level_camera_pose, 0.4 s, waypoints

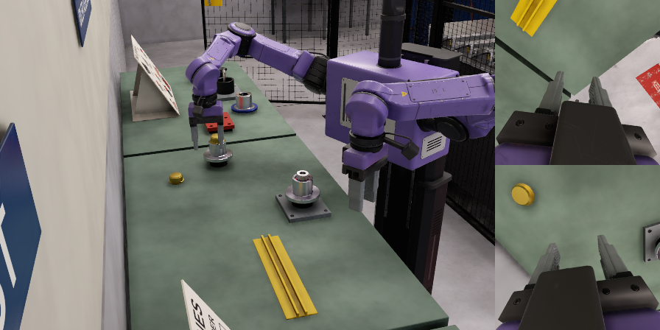R -136 608 1385, 1 100 0, 100 -1 5, 62. L 219 554 946, 0 100 0, 67 0 74, 42. Base. Camera 766, -2 44 90, 100 4 0
R466652596501600500600499505062 L555638486500600500567500574042 B500500500

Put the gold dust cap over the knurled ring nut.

R448656608500600500583500555062
